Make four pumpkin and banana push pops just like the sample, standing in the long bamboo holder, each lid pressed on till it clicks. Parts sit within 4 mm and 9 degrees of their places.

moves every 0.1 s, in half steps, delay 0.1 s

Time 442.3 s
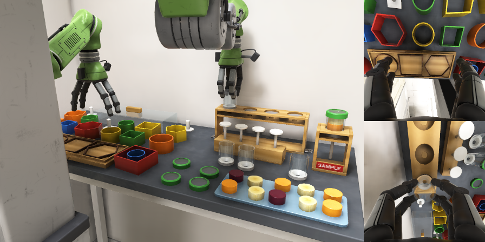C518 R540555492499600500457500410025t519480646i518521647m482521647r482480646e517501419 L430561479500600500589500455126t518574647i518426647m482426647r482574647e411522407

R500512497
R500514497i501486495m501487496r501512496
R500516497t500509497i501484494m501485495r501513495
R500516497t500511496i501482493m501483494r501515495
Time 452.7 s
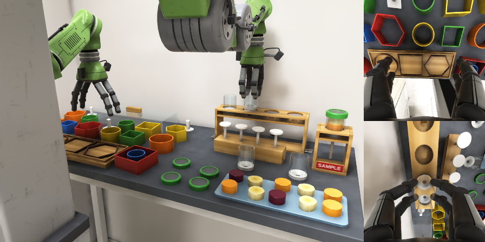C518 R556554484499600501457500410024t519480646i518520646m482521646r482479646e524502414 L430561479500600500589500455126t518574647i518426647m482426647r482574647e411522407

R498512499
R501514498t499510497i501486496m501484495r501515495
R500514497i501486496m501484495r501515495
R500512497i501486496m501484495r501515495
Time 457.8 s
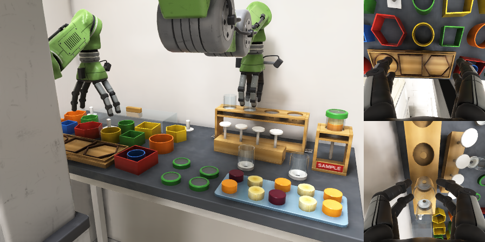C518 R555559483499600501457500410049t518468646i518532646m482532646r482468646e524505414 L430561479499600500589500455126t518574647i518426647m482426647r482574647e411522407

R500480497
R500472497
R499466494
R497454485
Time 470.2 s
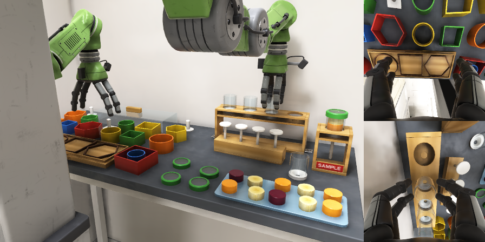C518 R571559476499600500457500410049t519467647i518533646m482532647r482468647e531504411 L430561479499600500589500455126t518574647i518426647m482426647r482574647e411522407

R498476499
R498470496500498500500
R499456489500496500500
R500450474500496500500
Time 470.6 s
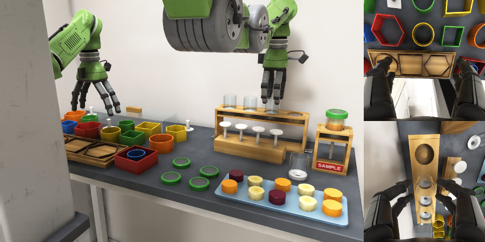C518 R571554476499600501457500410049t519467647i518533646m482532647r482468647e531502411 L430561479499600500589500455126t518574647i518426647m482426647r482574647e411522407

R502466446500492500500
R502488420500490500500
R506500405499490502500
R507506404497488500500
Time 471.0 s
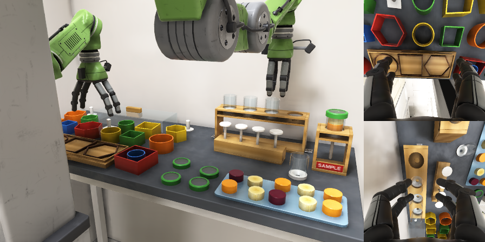C518 R572547466499600502462501408049t519467647i518533646m482532647r482468647e529502403 L430561479500600500589500455126t518574647i518426647m482426647r482574647e411522407

R507510404497488500500
R507512404497488500500
R507512404497488500500
R507516404499488502500
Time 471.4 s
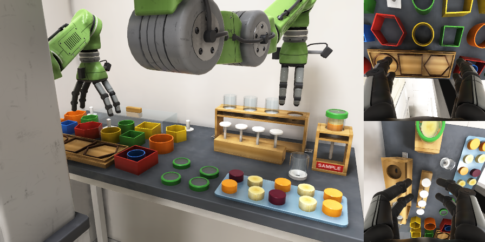C518 R574549445500600501470501404049t519467647i518533646m482532647r482468647e524507388 L430561479499600500589500455126t518574647i518426647m482426647r482574647e411522407

R505530410499488502500
R501548422497490500500
R501566447497492500500e479524468
R499576472497492500500
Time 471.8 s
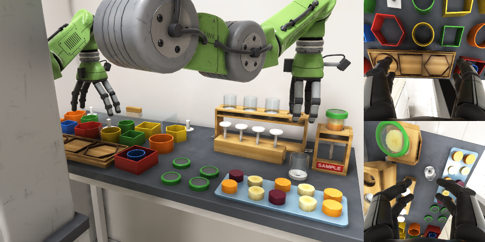C518 R575556426499600501479501402049t519467647i518533646m482532647r482468647e519511376 L430561479500600500589500455126t518574647i518426647m482426647r482574647e411522407

R500570487
R498556496
R497536498
R497522498
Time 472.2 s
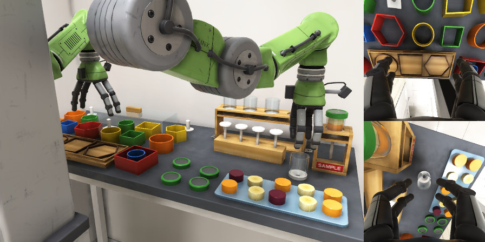C518 R575571422499600500482499402049t519467647i518533646m482532647r482468647e517517373 L430561479499600500589500455126t518574647i518426647m482426647r482574647e411522408

hold
hold
hold
R498500499
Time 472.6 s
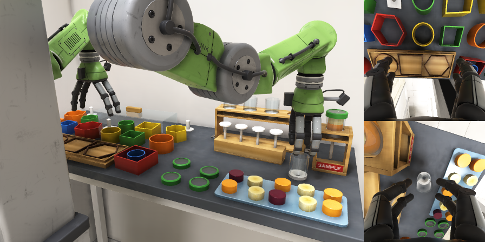C518 R575574422499600500482500402049t519467647i518533646m482532647r482468647e516518373 L430561479499600500589500455126t518574647i518426647m482426647r482574647e411522407

hold
hold
R500504497t499501500
R501510498m500499500r500501500
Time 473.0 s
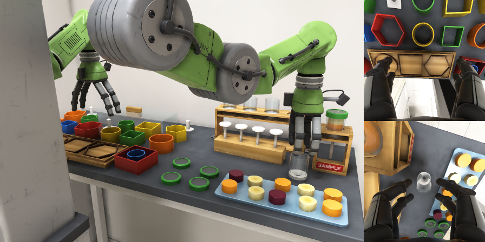C518 R575574422499600500482500402049t519467647i518533646m482532647r482468647e516519373 L430561479499600500589500455126t518574647i518426647m482426647r482574647e411522407

R500518500i500499500
R499526502t500501500i500498500
R499528502m500499500
R497526500t500501500m500499500r500501500
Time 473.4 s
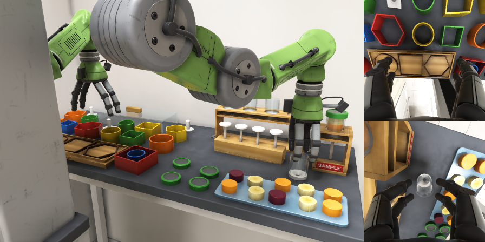C518 R575579423499600500482499402047t518468647i518532646m482532647r482468647e516520373 L430561479499600500589500455126t518574647i518426647m482426647r482574647e411522407

R498520499
R498512499
R498506499
hold
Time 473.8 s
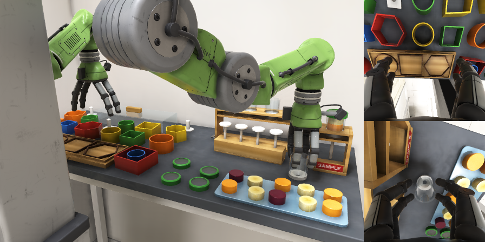C518 R575583423499600500482500402046t518469647i518531646m482531647r482469647e516522373 L430561479499600500589500455126t518574647i518426647m482426647r482574647e411522407

hold
Rt500503500i500497500m500497500r500503500
Rt500505500i500495500m500495500r500505500
Rt500505500m500495500r500505500
Rt500505500i500495500m500495500r500505500
Rt500505500i500495500m500495500r500505500
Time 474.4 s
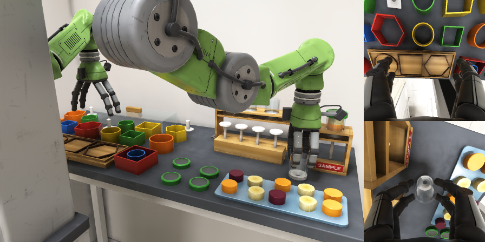C518 R575583423499600500482500402038t518473647i518527646m482527647r482473647e516522373 L430561479499600500589500455126t518574647i518426647m482426647r482574647e411522407

Rt500505500i500495500m500495500r500505500
Rt500505500i500495500m500495500r500505500
Rt500503500i500495500m500499500r500502500
Ri500499499m500497499r500502499
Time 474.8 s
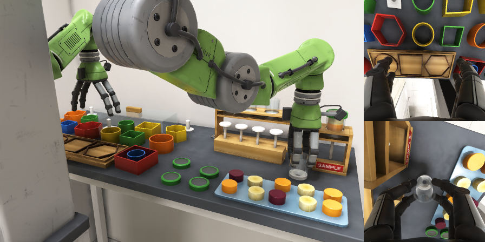C518 R575583423499600500482500402027t518479647i518522647m482523647r482477647e516522373 L430561479499600500589500455126t518574647i518426647m482426647r482574647e411522407

Rt500506498i500493498m500491497r500508497
Rt500510496i500487495m500484495r500515495
Rt500512495i500483494m500481493r500518494
Rm500482494r500516495
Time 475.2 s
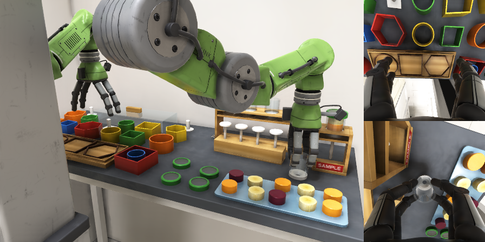C518 R575583423499600500482500402024t518480646i518521646m482522647r482479646e516522373 L430561479499600500589500455126t518574647i518426647m482426647r482574647e411522407

hold
R498490499
R498480499
R498464499
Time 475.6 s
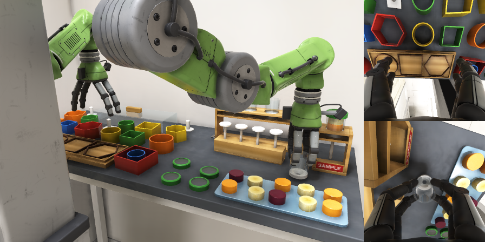C518 R575582423499600500482500402024t519481646i518520646m482521646r482480646e516522373 L430561479499600500589500455126t518574647i518426647m482426647r482574647e411522407

R498448499
R498430499
R498420499
R500412503
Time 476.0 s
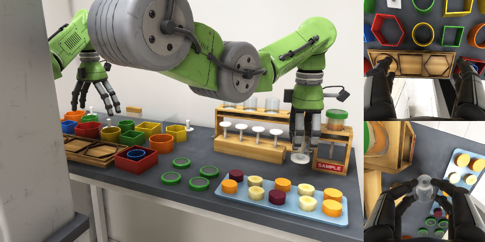C518 R575569423499600500482500402024t519481646i518520646m482521646r482480646e516518373 L430561479499600500589500455126t518574647i518426647m482426647r482574647e411522407

R501408511
R508416532499502502500
R514432554499506502500
R520456574500510500500
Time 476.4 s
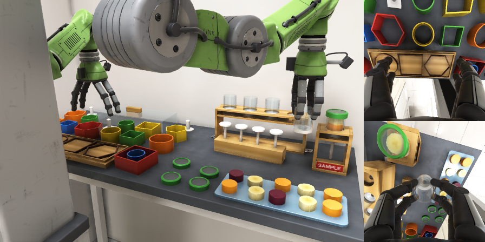C518 R576551428499600500481500402023t519481646i518520646m482521646r482480646e520509377 L430561479499600500589500455126t518574647i518426647m482426647r482574647e411522407

R523478587502512501500
R524490593502514501500
R523494594501516498500
R522496591502516497500
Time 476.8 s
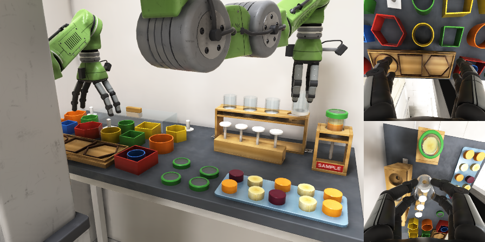C518 R582547447498600499471499404023t519481646i518520646m482521646r482480646e530502391 L430561479499600500589500455126t518574647i518426647m482426647r482574647e411522407

R523498584504516498500
R518508568504516498500
R513516551502514497500
R507524531501508498500
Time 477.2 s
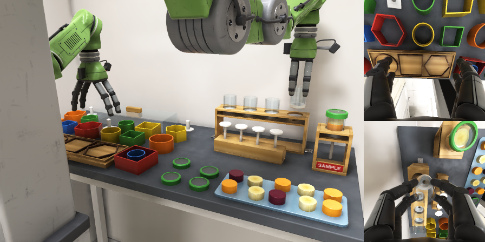C518 R586548465498600499460499408023t519481646i518520646m482521646r482480646e538498405 L430561479499600500589500455126t518574647i518426647m482426647r482574647e411522407

R502526514503504500500
R500522503
R498514499
hold
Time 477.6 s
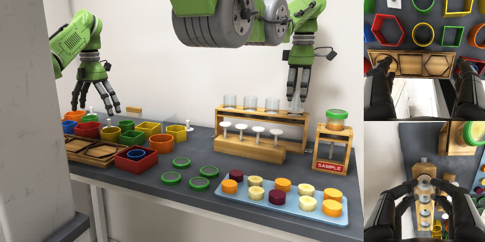C518 R587553468498600500457499410023t519481646i518520646m482521646r482480646e539499409 L430561479499600500589500455126t518574647i518426647m482426647r482574647e411522407

R497502498501500498500
hold
hold
R498502499
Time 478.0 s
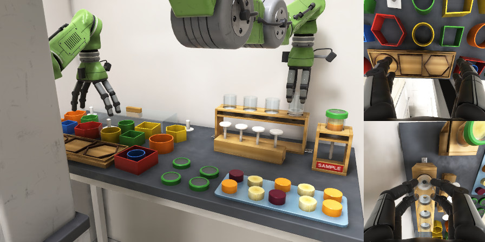C518 R587554468499600501457500410023t519481646i518520646m482521646r482480646e539500408 L430561479499600500589500455126t518574647i518426647m482426647r482574647e411522407

R498504499
R498506499
R498506499
R497506498
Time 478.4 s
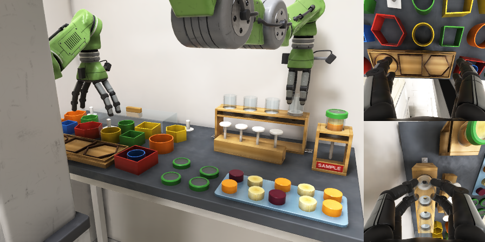C518 R587555468499600500457500410023t519481646i518520646m482521646r482480646e539500408 L430561479499600500589500455126t518574647i518426647m482426647r482574647e411522407

R497506498
R498508499
R498508499
R498508499
